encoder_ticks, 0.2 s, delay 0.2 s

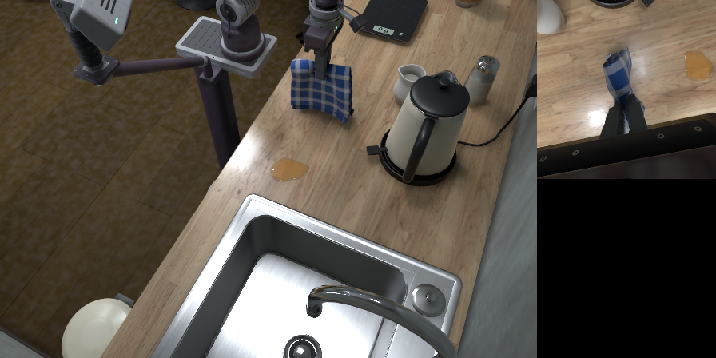R joints 7 7 0 122 0 51 -7, 378 -82 1063, 0 0 -100, 0 -100 0, 9. Camera 645 -819 1807, -28 46 -84, 89 44 -5
2129,2131,2044,3434,2046,2625,1964,9

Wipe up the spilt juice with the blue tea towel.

2129,2130,2044,3434,2047,2626,1964,5
